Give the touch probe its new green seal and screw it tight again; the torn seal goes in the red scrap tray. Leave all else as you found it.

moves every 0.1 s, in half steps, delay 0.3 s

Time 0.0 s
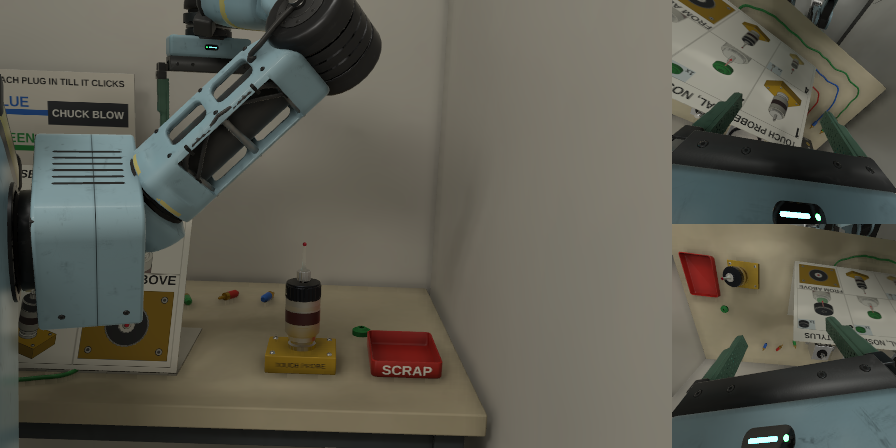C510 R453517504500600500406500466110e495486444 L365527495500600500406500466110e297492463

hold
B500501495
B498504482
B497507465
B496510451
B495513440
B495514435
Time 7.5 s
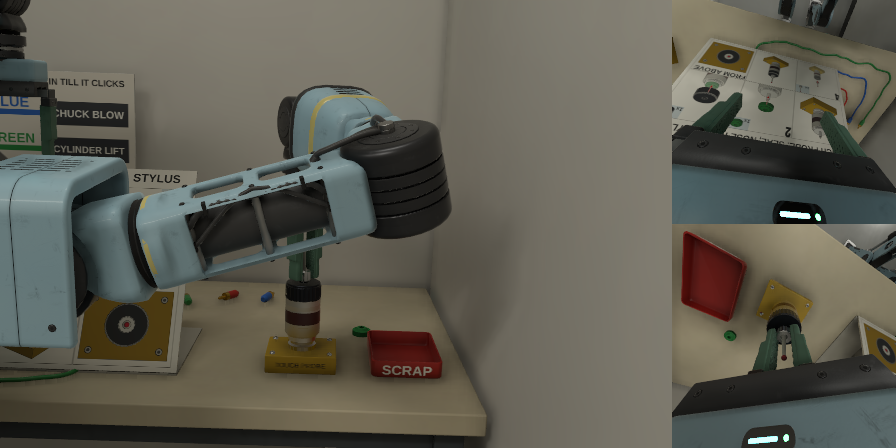C510 R488566494499600501449500414018e515522422 L387527489500600500400500500110e313492482

R503500497499386497500
R503500497499386497500
R503500497498386499500
R503500497498386499500
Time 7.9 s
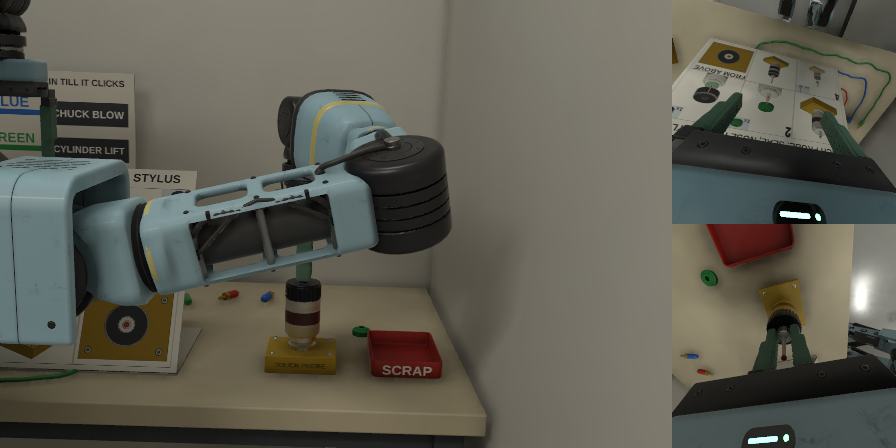C510 R488566494500600501532501405018e515525423 L387527489500600500400500500110e313492482

R503500497501388498500
R503500497501386498500
R503500497498394499500
R503500497498434499500
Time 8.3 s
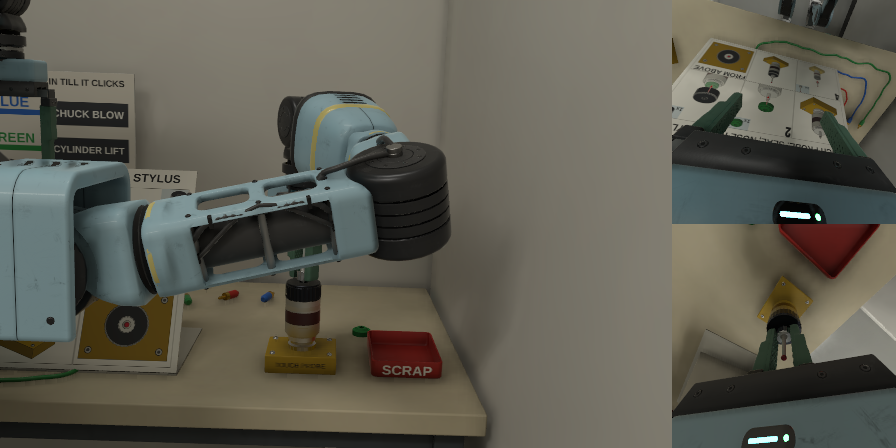C510 R488566494499600501588501453018e515527423 L387527489500600500400500500110e313492482

hold
R503500497499496497500
hold
R503500497498500499510
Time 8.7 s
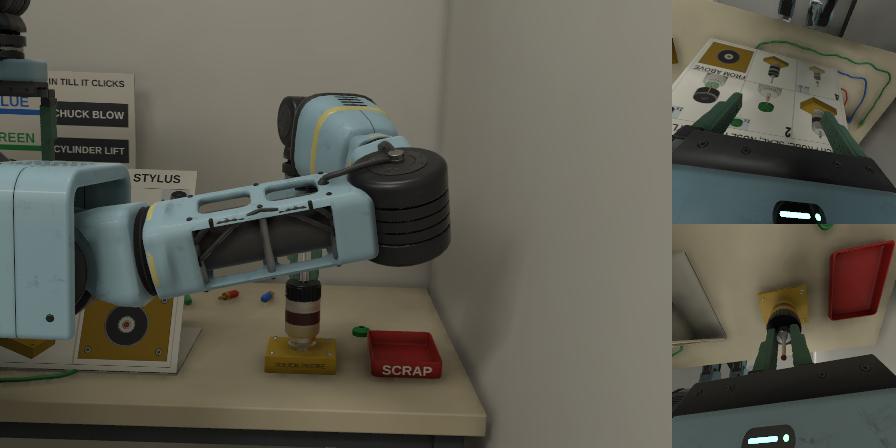C510 R488566494499600501599501513018e516527423 L387527489500600500400500500110e313492482

R503500497498502499507
R503500497
hold
R500502500501508498500
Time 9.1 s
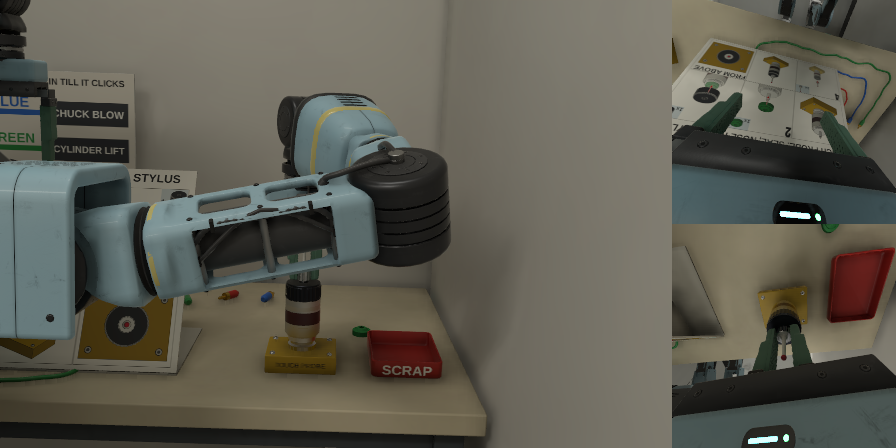C510 R489566494499600500599501513026e516527423 L388527489500600500400500500110e313492482

R500502500501548498500
R500500500500590500500
R499498502500608500500
R499500502500612500500
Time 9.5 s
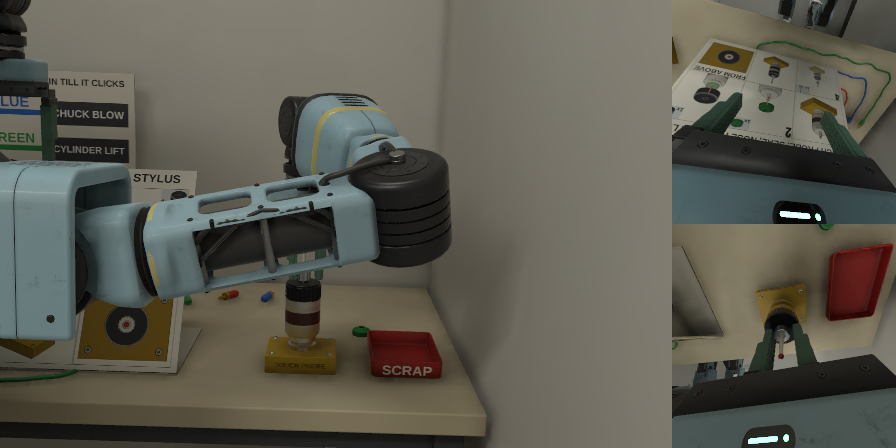C510 R489566494500600500600500506025e516527423 L387527489500600500400500500110e313492482

R500500500500614500500
R500500500502614501500
R500500500500612500500
R500500500500612500500
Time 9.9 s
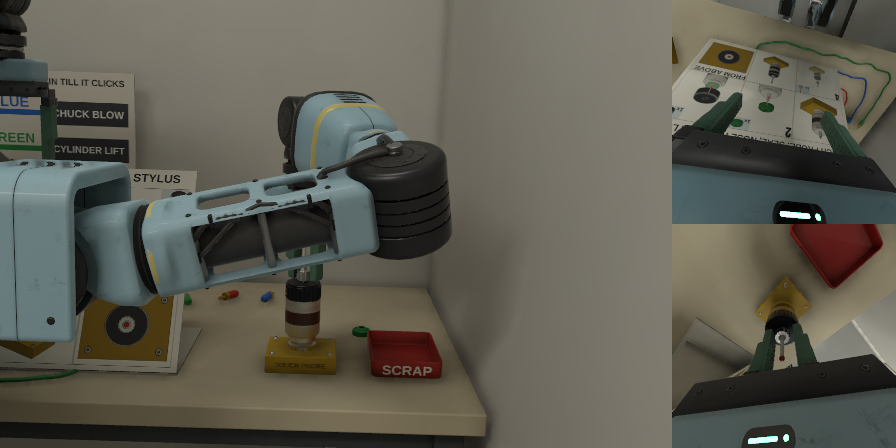C510 R489566494500600500573500431025e515525423 L387527489500600500400500500110e313492482

R500500500500614500500
R497500501500612500500
R499500502500612500500
R500498500500614500500
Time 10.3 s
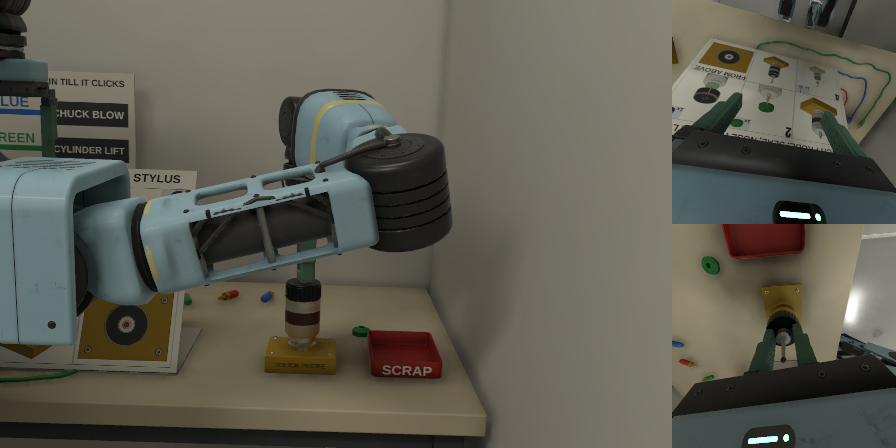C510 R489566494500600500496500400025e515522422 L387527489500600500400500500110e313492482

R500500500500614500500
R500500500500612500500
R499500502500612500500
R499498502500612500500
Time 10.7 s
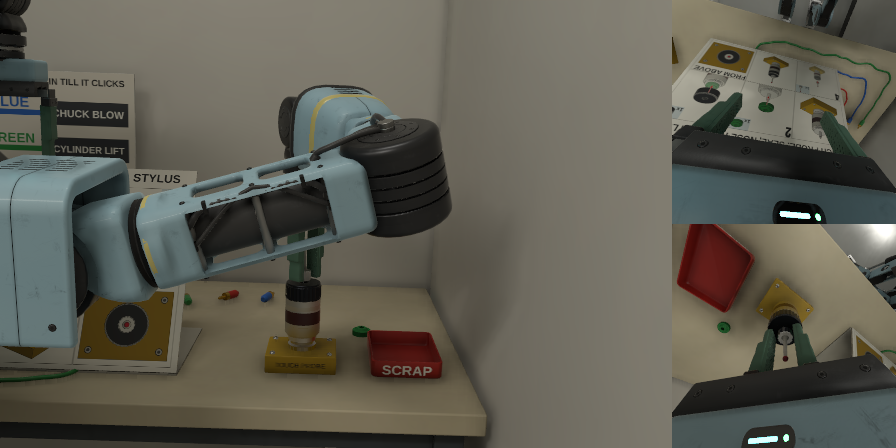C510 R489566494500600500421500438025e513518422 L388527489500600500400500500110e313492482

R499500502501612498500
R500500500502614501500
R500500500502614501500e483460494
R499498502500612500500
